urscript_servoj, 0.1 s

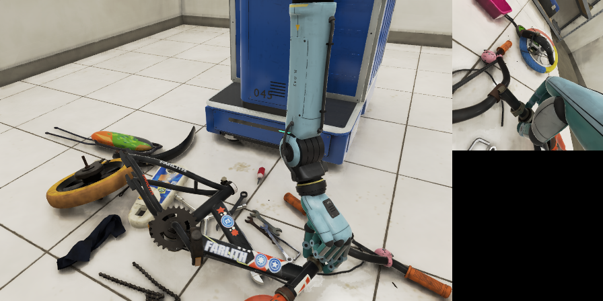R joints -26 74 52 44 -32 -27 -19, 798 317 79, 24 -15 -96, 31 95 -7, 19, tips 18 31 147, 17 81 149, 8 54 75, -12 51 67, -26 50 60. Camera 1316 386 695, -73 -42 -54, -49 87 -3
servoj([-0.4531, 1.2901, 0.9043, 0.7741, -0.5513, -0.4782, -0.3319])
rq_move(213)
set_thumb([0.018, 0.031, 0.147])
set_index([0.017, 0.081, 0.149])
set_middle([0.008, 0.054, 0.075])
set_ring([-0.012, 0.051, 0.067])
set_little([-0.026, 0.050, 0.060])

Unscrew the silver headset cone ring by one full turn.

servoj([-0.4200, 1.3032, 0.9253, 0.7702, -0.5743, -0.6102, -0.3084])
rq_move(247)
set_thumb([0.021, 0.061, 0.137])
set_index([0.023, 0.048, 0.137])
set_ring([-0.012, 0.052, 0.066])
set_little([-0.025, 0.050, 0.060])
